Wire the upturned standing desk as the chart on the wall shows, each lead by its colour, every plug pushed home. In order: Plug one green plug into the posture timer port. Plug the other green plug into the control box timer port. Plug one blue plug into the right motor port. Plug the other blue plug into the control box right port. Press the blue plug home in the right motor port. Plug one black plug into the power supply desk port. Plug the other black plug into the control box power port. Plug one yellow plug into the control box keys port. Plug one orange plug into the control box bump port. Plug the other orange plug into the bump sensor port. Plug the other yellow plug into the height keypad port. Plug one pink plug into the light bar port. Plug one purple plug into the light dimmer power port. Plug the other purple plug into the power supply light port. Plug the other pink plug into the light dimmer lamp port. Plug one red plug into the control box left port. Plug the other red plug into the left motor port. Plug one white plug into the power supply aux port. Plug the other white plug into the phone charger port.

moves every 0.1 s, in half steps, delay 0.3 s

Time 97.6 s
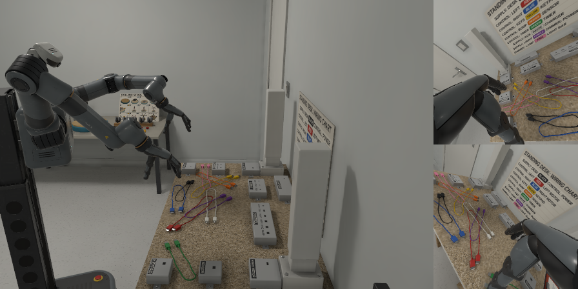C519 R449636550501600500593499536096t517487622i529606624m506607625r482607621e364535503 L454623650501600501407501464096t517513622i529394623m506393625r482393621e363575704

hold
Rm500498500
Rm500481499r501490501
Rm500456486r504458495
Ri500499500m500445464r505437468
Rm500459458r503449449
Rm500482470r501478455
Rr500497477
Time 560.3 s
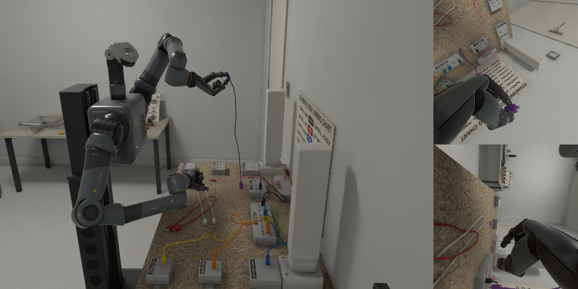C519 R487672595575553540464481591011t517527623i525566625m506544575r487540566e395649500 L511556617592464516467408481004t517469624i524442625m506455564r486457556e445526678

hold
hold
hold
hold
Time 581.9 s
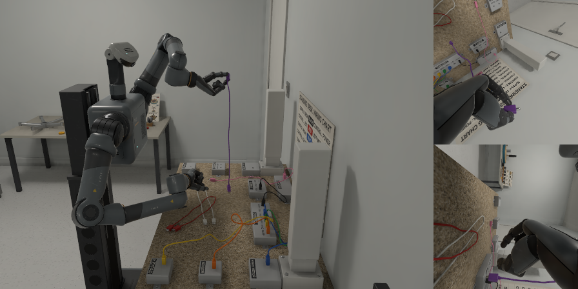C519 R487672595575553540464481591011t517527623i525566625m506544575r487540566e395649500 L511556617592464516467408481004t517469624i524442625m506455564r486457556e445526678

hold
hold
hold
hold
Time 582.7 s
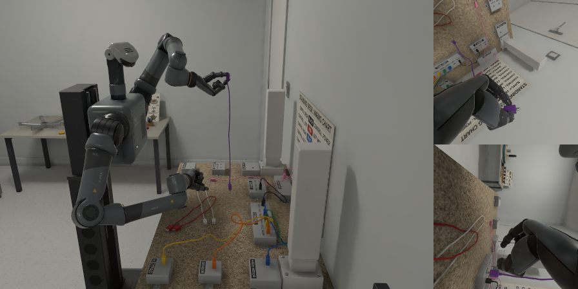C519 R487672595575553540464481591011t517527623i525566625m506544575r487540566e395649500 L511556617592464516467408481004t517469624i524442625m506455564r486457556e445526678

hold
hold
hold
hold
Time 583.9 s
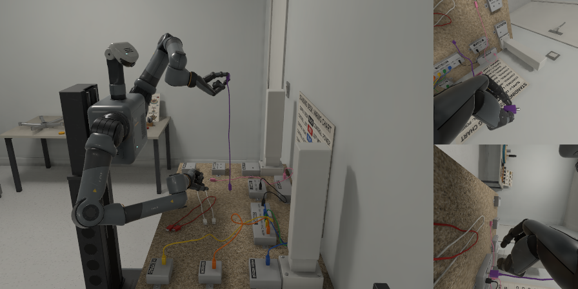C519 R487672595575553540464481591011t517527623i525566625m506544575r487540566e395649500 L511556617592464516467408481004t517469624i524442625m506455564r486457556e445526678

hold
hold
hold
hold
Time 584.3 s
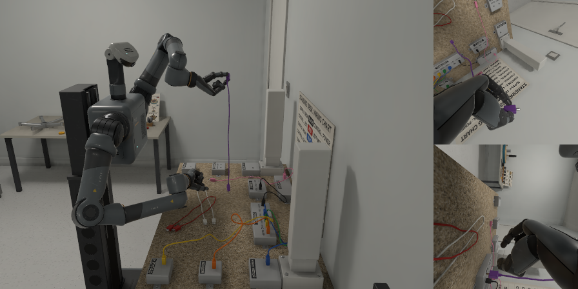C519 R487672595575553540464481591011t517527623i525566625m506544575r487540566e395649500 L511556617592464516467408481004t517469624i524442625m506455564r486457556e445526678

hold
hold
hold
hold
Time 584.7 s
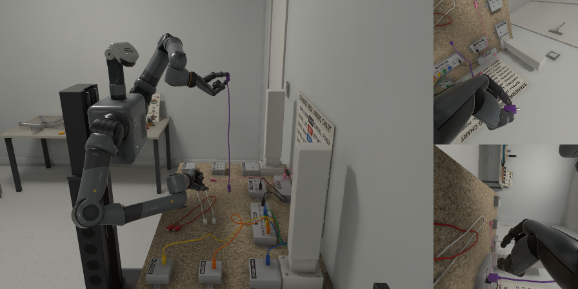C519 R487672595575553540464481591011t517527623i525566625m506544575r487540566e395649500 L511556617592464516467408481004t517469624i524442625m506455564r486457556e445526678

hold
hold
hold
hold
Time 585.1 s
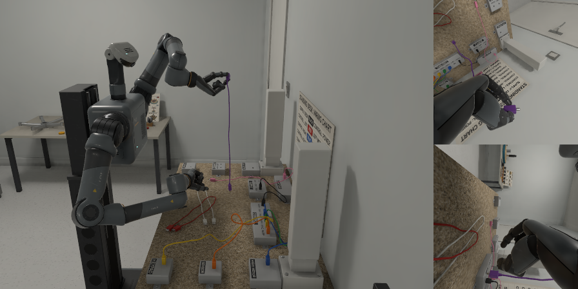C519 R487672595575553540464481591011t517527623i525566625m506544575r487540566e395649500 L511556617592464516467408481004t517469624i524442625m506455564r486457556e445526678

hold
hold
hold
hold
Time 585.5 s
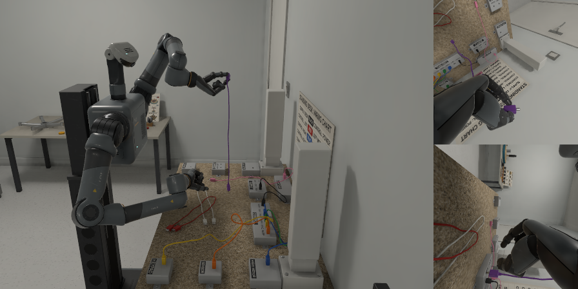C519 R487672595575553540464481591011t517527623i525566625m506544575r487540566e395649500 L511556617592464516467408481004t517469624i524442625m506455564r486457556e445526678

hold
hold
hold
hold
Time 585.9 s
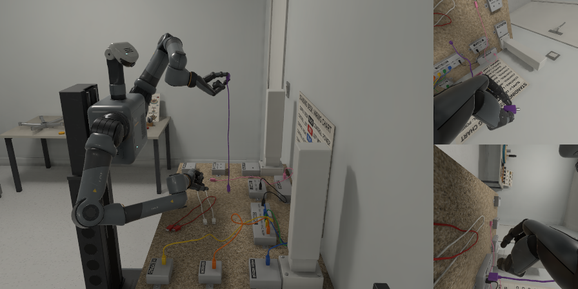C519 R487672595575553540464481591011t517527623i525566625m506544575r487540566e395649500 L511556617592464516467408481004t517469624i524442625m506455564r486457556e445526678

hold
hold
hold
hold
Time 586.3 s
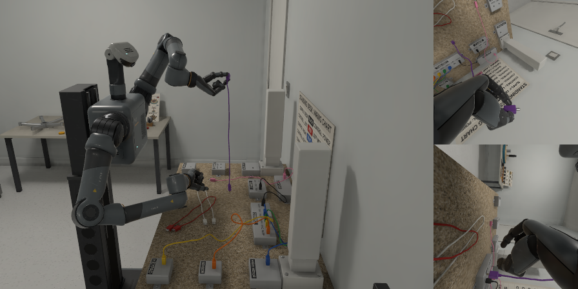C519 R487672595575553540464481591011t517527623i525566625m506544575r487540566e395649500 L511556617592464516467408481004t517469624i524442625m506455564r486457556e445526678

hold
hold
hold
hold
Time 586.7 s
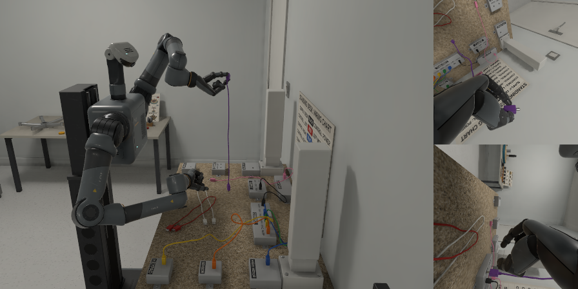C519 R487672595575553540464481591011t517527623i525566625m506544575r487540566e395649500 L511556617592464516467408481004t517469624i524442625m506455564r486457556e445526678

hold
hold
hold
hold
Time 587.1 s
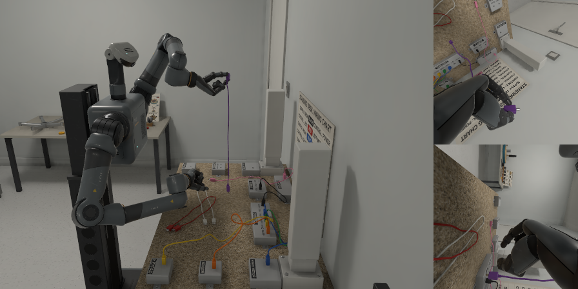C519 R487672595575553540464481591011t517527623i525566625m506544575r487540566e395649500 L511556617592464516467408481004t517469624i524442625m506455564r486457556e445526678

hold
hold
hold
hold
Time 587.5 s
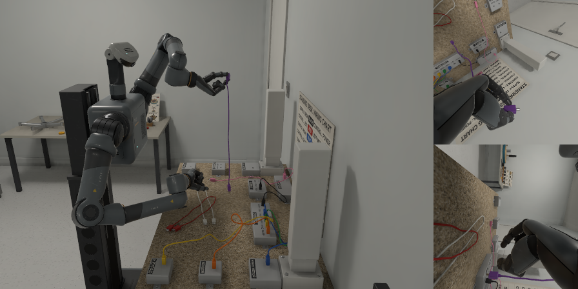C519 R487672595575553540464481591011t517527623i525566625m506544575r487540566e395649500 L511556617592464516467408481004t517469624i524442625m506455564r486457556e445526678

hold
hold
hold
hold
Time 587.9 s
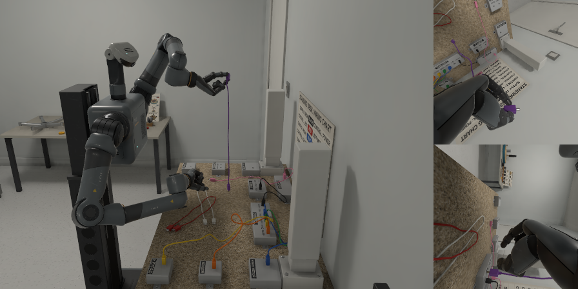C519 R487672595575553540464481591011t517527623i525566625m506544575r487540566e395649500 L511556617592464516467408481004t517469624i524442625m506455564r486457556e445526678

hold
hold
hold
hold
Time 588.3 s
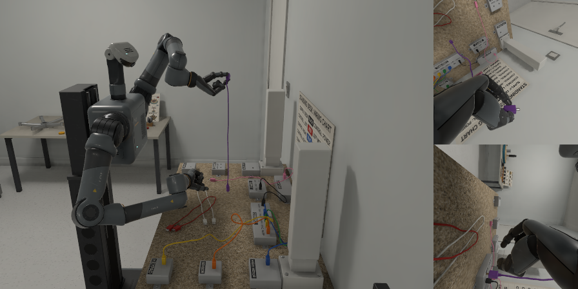C519 R487672595575553540464481591011t517527623i525566625m506544575r487540566e395649500 L511556617592464516467408481004t517469624i524442625m506455564r486457556e445526678

hold
hold
hold
hold
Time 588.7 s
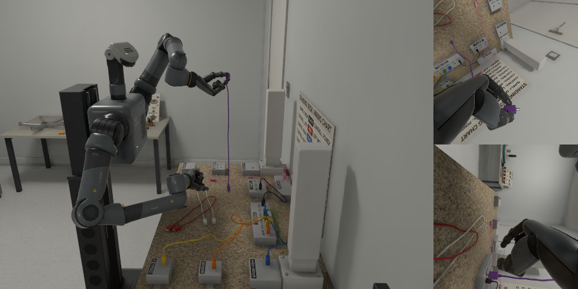C519 R487672595575553540464481591011t517527623i525566625m506544575r487540566e395649500 L511556617592464516467408481004t517469624i524442625m506455564r486457556e445526678

hold
hold
hold
hold
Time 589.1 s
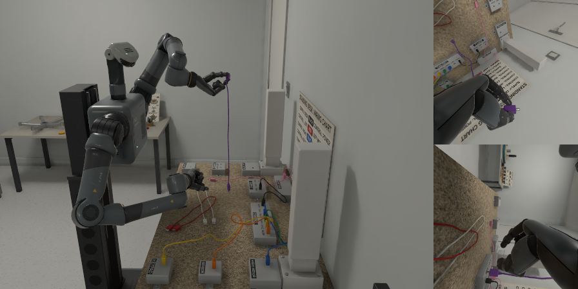C519 R487672595575553540464481591011t517527623i525566625m506544575r487540566e395649500 L511556617592464516467408481004t517469624i524442625m506455564r486457556e445526678

hold
hold
hold
hold
